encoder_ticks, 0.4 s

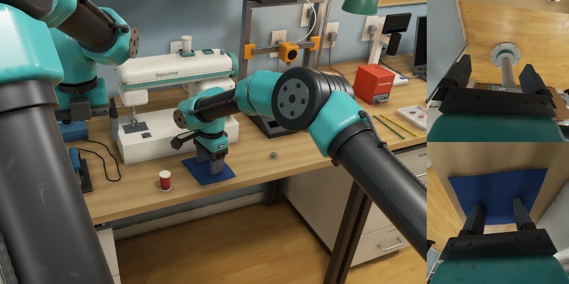R joints -14 74 57 -23 57 -80, 799 -59 18, 0 0 -100, 95 32 0, 56. L joints -10 28 101 -24 57 24, 609 250 283, 0 0 -100, 0 -100 0, 94. Camera -64 214 699, 79 -26 -56, -29 -96 3
1892,2891,2694,1782,2692,1132,56,1938,2366,3199,1777,2693,2320,94

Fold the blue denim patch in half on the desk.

1897,2889,2707,1778,2679,1128,56,1938,2366,3199,1777,2693,2320,94
